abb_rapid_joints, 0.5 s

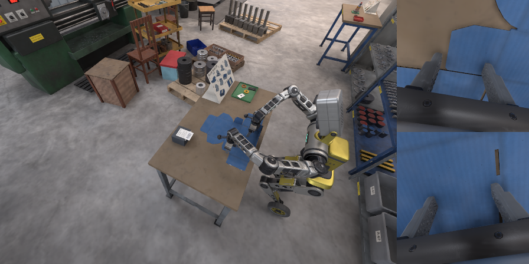R joints 118 9 -121 87 115 -65 64, 472 -15 16, 12 1 -99, 5 -100 0, 80. L joints 103 32 -108 66 108 -83 32, 560 215 15, 0 -7 -100, 2 -100 7, 60. Torso joints 232. Base. Camera 469 917 1081, 27 -54 -79, -88 -47 2
T_ROB_R: MoveAbsJ [118.5,9.2,-121.2,87.3,115.4,-65.4,63.8], vmax, fine, tool0;
T_ROB_R: g_MoveTo 80.4;
T_ROB_L: MoveAbsJ [103.3,31.9,-107.6,65.8,108.0,-83.3,32.1], vmax, fine, tool0;
T_ROB_L: g_MoveTo 60.3;
Set_torso [231.9];
Set_base [0.0,0.0,0.0];

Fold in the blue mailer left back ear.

T_ROB_R: MoveAbsJ [116.9,9.0,-122.0,87.4,114.9,-64.2,63.8], vmax, fine, tool0;
T_ROB_L: MoveAbsJ [102.5,29.6,-107.1,64.0,108.1,-83.3,32.8], vmax, fine, tool0;
T_ROB_L: g_MoveTo 60.4;
Set_torso [230.6];
Set_base [0.0,0.1,0.0];
